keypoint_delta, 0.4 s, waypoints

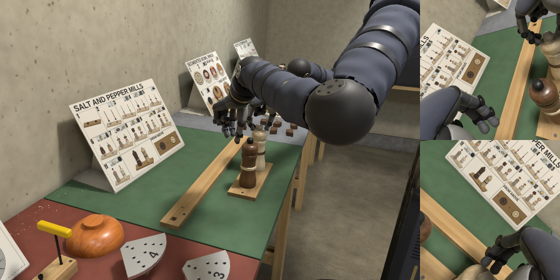R 174 405 1067, 0 100 0, -97 0 25, 29, tips 13 25 124, 24 69 125, 6 68 124, -10 41 58, -21 39 53. L 70 354 861, 0 100 0, 39 0 -92, 31, tips 15 -24 125, 24 -69 125, 6 -70 125, -10 -41 66, -22 -39 60. Base. Camera 579, 1 39 92, 100 -2 0

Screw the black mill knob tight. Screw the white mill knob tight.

R500498501504499498495499501t502499501i500500500m500501501r500500505l500500504 L500500500498500505502500496t500500500i500500500m500500500r500500500l500500500 B500500500
